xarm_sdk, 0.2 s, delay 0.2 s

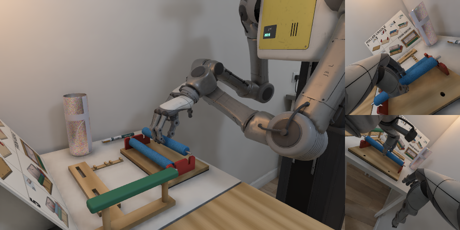R 369 -240 81, 9 3 -100, 93 34 10, 104, tips 9 -10 133, 25 112 135, 7 113 135, -11 113 131. L 490 -34 77, 19 9 -98, -91 -35 -21, 22, tips 15 -31 134, 25 -69 136, 7 -69 135, -11 -68 131. Base. Camera 635 615 351, -25 -93 -28, -97 26 1
right.set_servo_cartesian([369.3, -240.2, 80.7, 174.5, -0.1, 110.1])
right.set_gripper_position(850)
right.move_thumb(8.8, -9.9, 133.1)
right.move_index(24.9, 112.2, 134.9)
right.move_middle(6.5, 112.7, 135.3)
right.move_ring(-11.4, 113.1, 131.3)
left.set_servo_cartesian([490.3, -33.8, 77.3, -168.0, 0.8, -69.1])
left.set_gripper_position(183)
left.move_thumb(15.3, -30.9, 134.1)
left.move_index(25.1, -69.4, 135.5)
left.move_middle(6.6, -69.5, 135.0)
left.move_ring(-10.8, -68.2, 130.9)
base.move(0.0, 0.0, 0.0)

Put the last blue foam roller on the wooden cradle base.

right.set_servo_cartesian([369.3, -240.0, 80.8, 174.5, -0.1, 110.1])
left.set_servo_cartesian([489.3, -32.2, 70.0, -168.3, 1.5, -69.1])
left.set_gripper_position(61)
left.move_thumb(17.4, -59.1, 124.0)
left.move_index(23.1, -53.2, 130.3)
left.move_middle(6.1, -62.8, 132.1)
left.move_ring(-10.8, -64.1, 128.9)
base.move(0.2, 0.0, 0.0)
